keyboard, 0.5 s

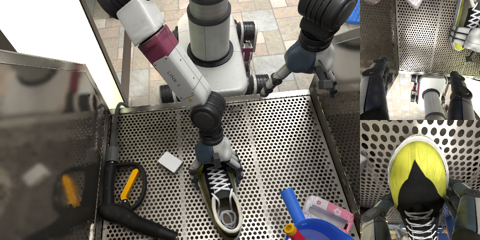R 15 821 331, 5 95 -32, 99 1 17, 97, tips 0 -60 146, 23 56 146, 0 55 146, -23 54 147. L 215 599 454, 0 100 0, -100 0 -5, 126, tips 0 76 145, 23 -74 147, 0 -74 147, -23 -74 146. Camera 986, -9 84 54, 99 10 0

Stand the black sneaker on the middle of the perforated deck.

R> f3 w1 x2 thumb 0 -32 0 index 0 20 -1 middle 0 18 0 ring 0 18 0
